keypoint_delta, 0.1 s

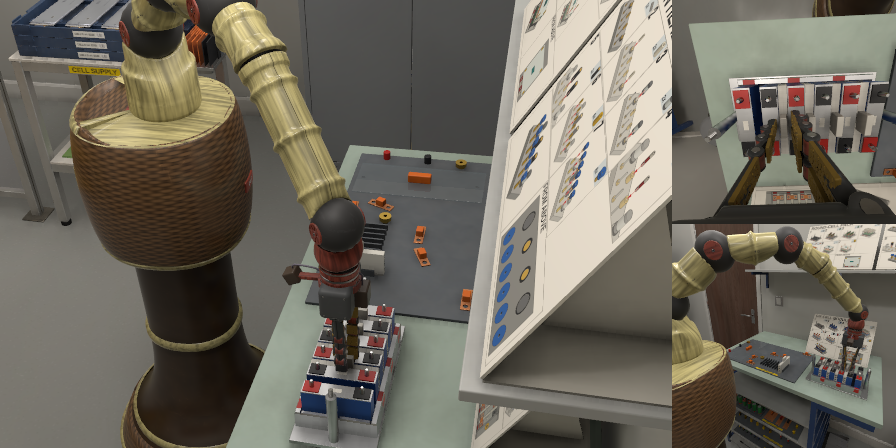R -33 1023 1007, -1 100 0, 22 0 97, 22. Base. Camera 1136, -3 59 80, 100 4 0

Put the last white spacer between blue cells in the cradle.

R500497500
